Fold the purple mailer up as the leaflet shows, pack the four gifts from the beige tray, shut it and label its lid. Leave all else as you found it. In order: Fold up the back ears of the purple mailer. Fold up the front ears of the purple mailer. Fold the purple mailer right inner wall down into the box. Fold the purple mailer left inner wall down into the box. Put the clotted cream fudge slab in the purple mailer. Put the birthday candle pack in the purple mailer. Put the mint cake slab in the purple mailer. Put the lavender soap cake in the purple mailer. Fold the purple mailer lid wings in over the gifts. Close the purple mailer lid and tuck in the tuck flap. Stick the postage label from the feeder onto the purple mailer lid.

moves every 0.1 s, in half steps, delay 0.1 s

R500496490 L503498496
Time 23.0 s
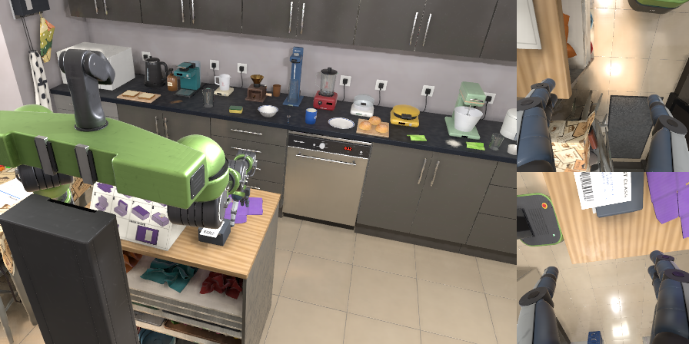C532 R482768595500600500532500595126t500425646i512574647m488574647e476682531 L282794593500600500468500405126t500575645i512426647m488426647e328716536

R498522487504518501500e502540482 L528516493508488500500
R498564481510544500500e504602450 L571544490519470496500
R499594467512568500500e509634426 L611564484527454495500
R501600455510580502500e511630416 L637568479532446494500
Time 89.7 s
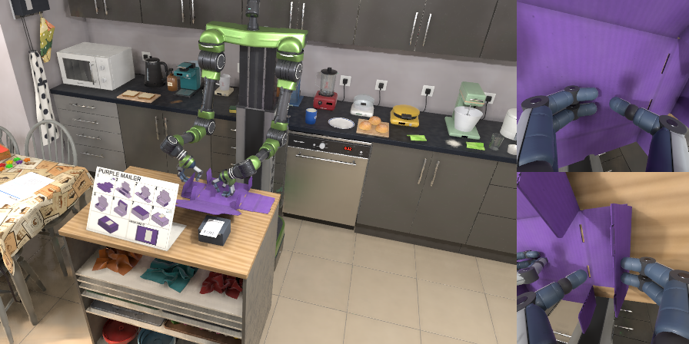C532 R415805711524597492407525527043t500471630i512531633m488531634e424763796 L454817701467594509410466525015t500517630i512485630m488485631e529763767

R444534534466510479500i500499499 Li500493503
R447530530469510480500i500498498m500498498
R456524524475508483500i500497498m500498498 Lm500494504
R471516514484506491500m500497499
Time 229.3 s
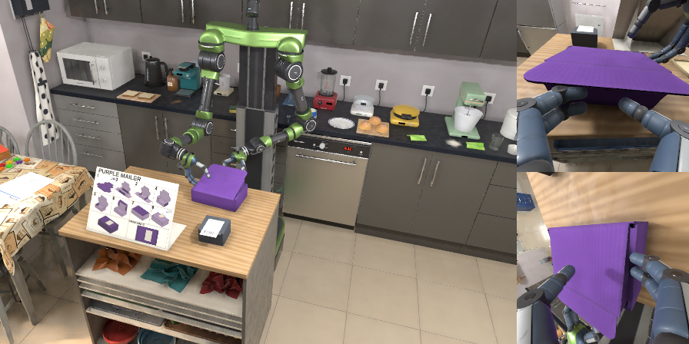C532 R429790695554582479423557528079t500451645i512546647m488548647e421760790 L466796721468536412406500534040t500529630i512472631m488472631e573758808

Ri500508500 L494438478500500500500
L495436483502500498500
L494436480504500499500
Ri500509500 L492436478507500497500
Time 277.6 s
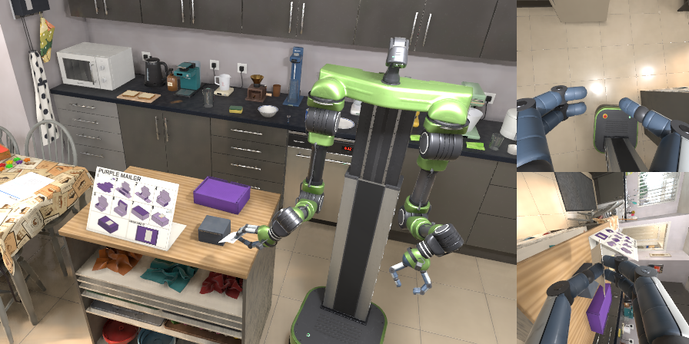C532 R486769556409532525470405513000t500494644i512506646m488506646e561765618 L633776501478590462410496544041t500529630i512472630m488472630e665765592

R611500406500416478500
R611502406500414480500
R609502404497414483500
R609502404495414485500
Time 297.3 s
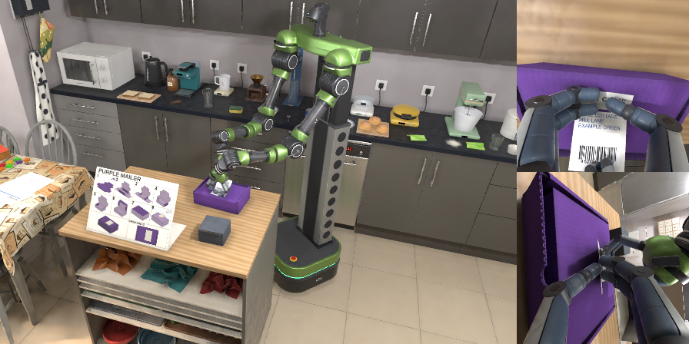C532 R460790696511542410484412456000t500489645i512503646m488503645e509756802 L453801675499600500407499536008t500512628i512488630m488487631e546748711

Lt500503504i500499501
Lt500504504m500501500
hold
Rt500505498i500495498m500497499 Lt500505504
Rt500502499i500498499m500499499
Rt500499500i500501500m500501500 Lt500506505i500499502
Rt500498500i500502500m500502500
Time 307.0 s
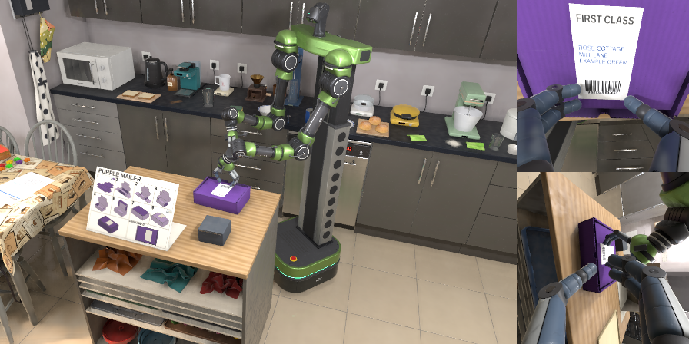C532 R469776740509543410484412456016t500483645i512516647m488515647e529765827 L461798697500600500411500545057t500537636i512464637m488464636e556756722

hold
L502512500
hold
L502510500
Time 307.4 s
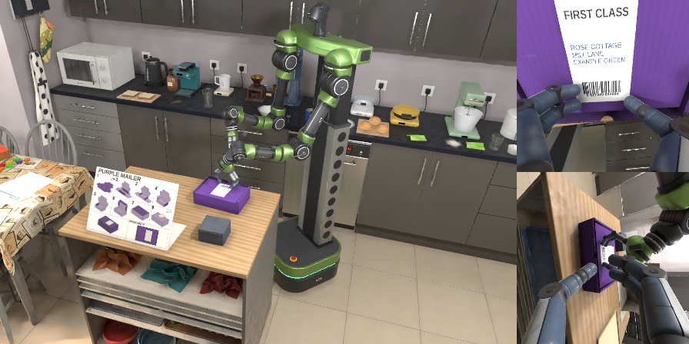C532 R469776740509543410484412456016t500483645i512516647m488515647e529765827 L461800697500600500414500551057t500537636i512463636m488464636e556756721

L502498500i500501501
L501488496t500501500
L493482474500500500500
L484480450
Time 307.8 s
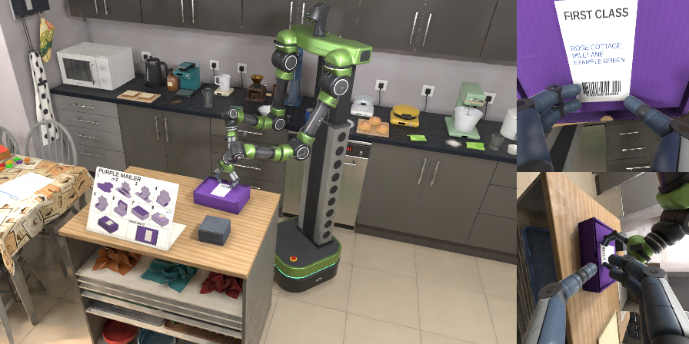C532 R469776740510543410484412456016t500483645i512516647m488515647e529765827 L461799697500600500414500551057t500538636i512464636m488463636e555756721

L477492432
L476506430
L482518447
L491522472
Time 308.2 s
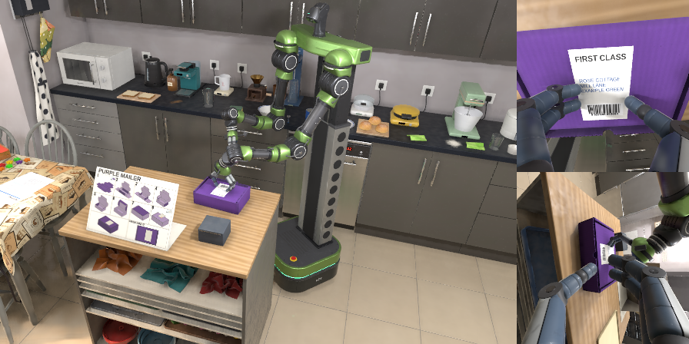C532 R469776740509543410484412456016t500483645i512516647m488515647e529765827 L458798687500600500414500551057t500538636i512464637m488463636e550752716

L498516489
L502514498i500498501
Lt500499500
L502512498
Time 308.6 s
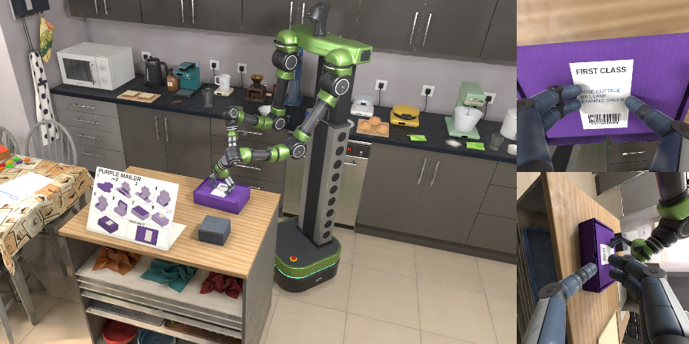C532 R469776741509543410484412456016t500483645i512516647m488515647e529765827 L456799684500600500414500551057t500538635i512465636m488464636e548750714

L502502498i500498502m500500501
L503490496500498500500t500499501i500498502
L498484487500488500500i500497502
L495482476502476500500
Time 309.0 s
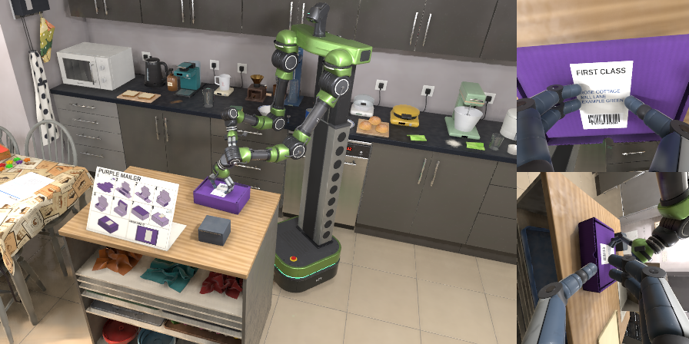C532 R469776740510543410484412456016t500483645i512516647m488515647e529765827 L456799683500600500413500550057t500537636i512464637m488463637e548750714

L490484467502466500500i500499500
L489490465500462500500t500501500i500501500
L487502463500462500500i500501499
L487512465498464502500
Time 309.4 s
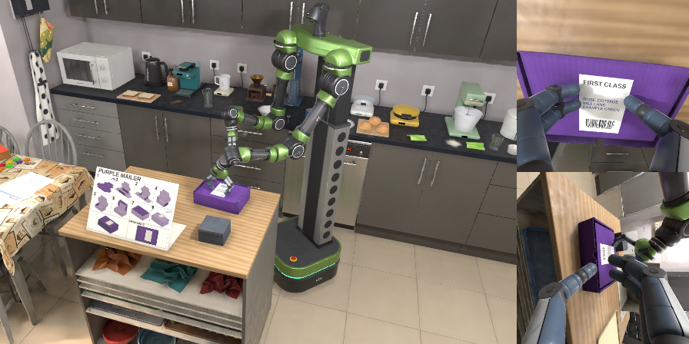C532 R469776740509543410484412456016t500483645i512516647m488515647e529765827 L454797678500600500406500533058t500537636i512462637m488463637e547749713

L493522476500474502500
L497524487
L501518496498494500500
L504518499
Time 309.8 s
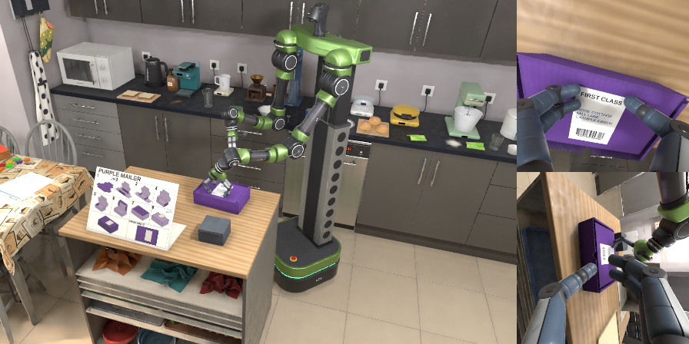C532 R469776740509543410484412456016t500483645i512516647m488515647e529765827 L452799674499600500402499519057t500537635i512463636m488463637e546748712

Li500500501
L504518499500500498500
Li500501501
hold
hold
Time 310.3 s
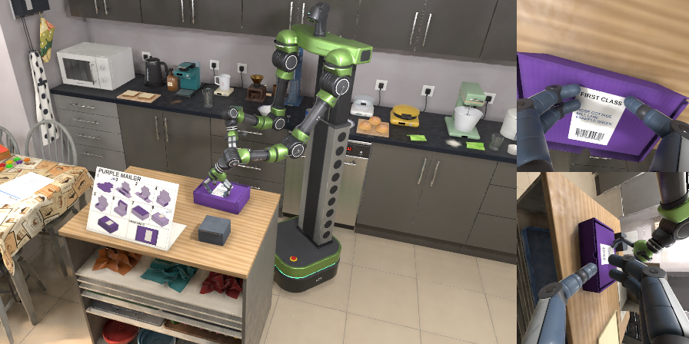C532 R469776740509543410484412456016t500483645i512516647m488515647e529765827 L452799674499600500402499519057t500537635i512463636m488463636e546748712

Rt500492500i500508500m500509500 L512482502500502498500t500503503i500499504m500499503
Rt500483500i500517500m500517500 L525448507500504498500t500503504
Rt500479500i500521500m500521500 L545424517500508498500t500503504i500498504
L568416528500510500500t500500501i500499500
L585422536500514500500t500499499i500500499
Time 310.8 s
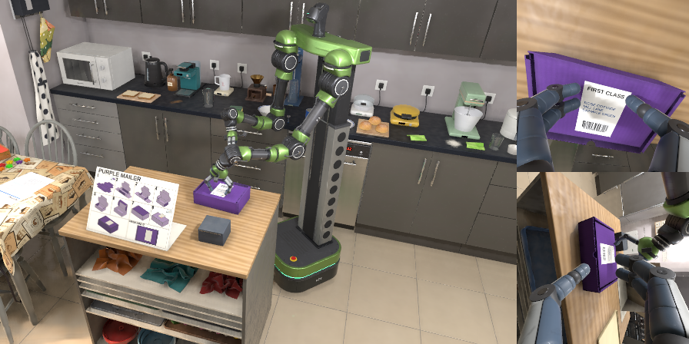C532 R468776740510543410484412456043t500469646i512529647m488529647e529765827 L455793675500600500402500521062t500540639i512462640m488462639e548750712

L592430539500516500500m500500499
L592434539500516498500
L589440536500516498500
L574450529500514498500
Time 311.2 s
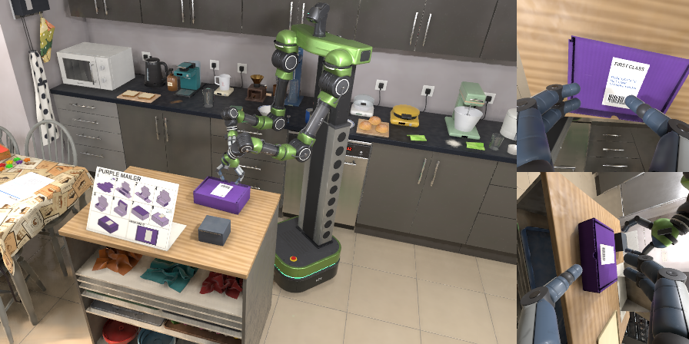C532 R469776740510543410484412456059t500461646i512538647m488537647e529765827 L470781681499600499404499529060t500539638i512462639m488462639e557756716

L556462524500510498500
L534476515
hold
L507496504502502498500
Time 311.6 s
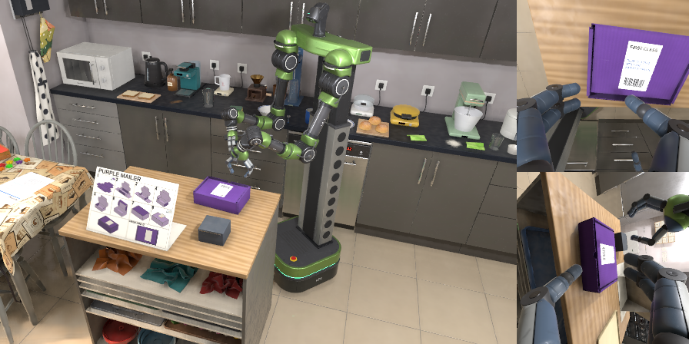C532 R469776740510543410484412456059t500461646i512538647m488537647e529765827 L480774685499600499406500535060t500539638i512462639m488462638e562758718

hold
hold
hold
hold
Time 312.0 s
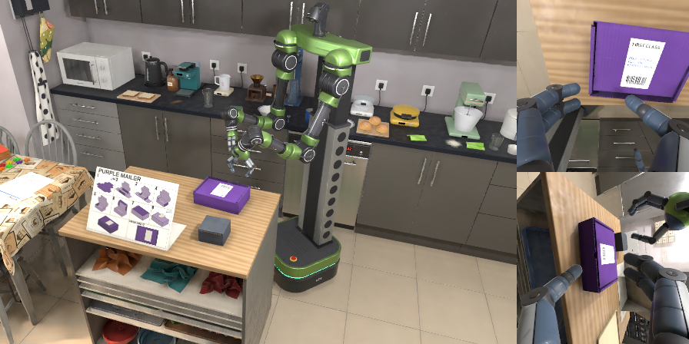C532 R469776740510543410484412456059t500461646i512538647m488537647e529765827 L480773685500600500406500535060t500539638i512462639m488462638e562758718

L502498502
hold
hold
hold
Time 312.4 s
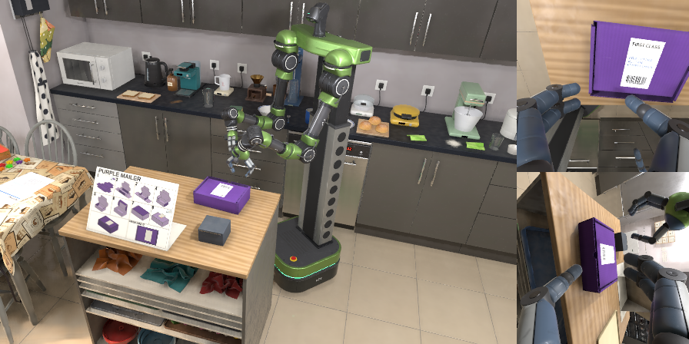C532 R469776740509543410484412456059t500461646i512538647m488537647e529765827 L480773685500600500406500535060t500539638i512462639m488462638e562758718

hold
hold
hold
hold
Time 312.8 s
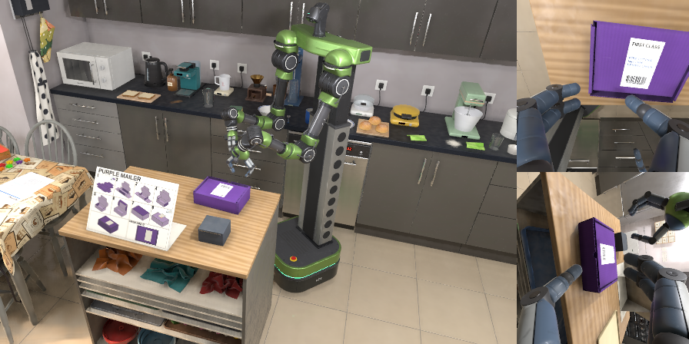C532 R469776740510543410484412456059t500461646i512538647m488537647e529765827 L480773685500600500406500535060t500539638i512462639m488462638e562758718

done
